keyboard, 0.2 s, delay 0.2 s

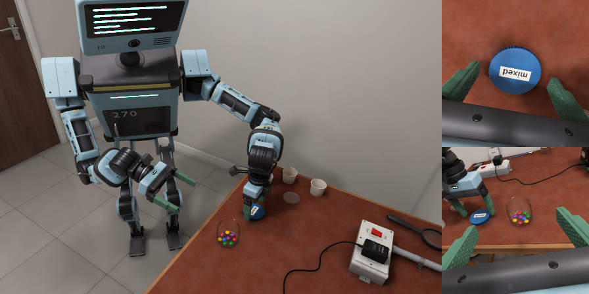R -90 605 637, 89 31 -34, -35 0 -94, 110. L 140 711 699, 0 100 0, 54 0 84, 97. Camera 740, 2 56 83, 100 -4 0

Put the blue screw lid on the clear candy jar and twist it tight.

L> d1 f3
